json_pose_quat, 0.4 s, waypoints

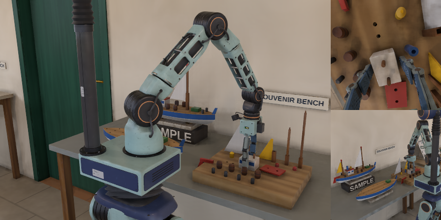R 455 -215 36, 0 0 -100, 100 0 0, 68. Base. Camera -812 -680 609, 79 55 -26, 57 -82 -1
{"arm": {"position": [0.455, -0.215, 0.036], "rotation": [0.002, -0.707, -0.707, -0.002], "gripper": 0.068}, "base": [0.000, 0.000, 0.000]}

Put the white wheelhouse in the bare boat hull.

{"arm": {"position": [0.456, -0.215, 0.036], "rotation": [0.000, -0.705, -0.709, 0.003], "gripper": 0.041}}
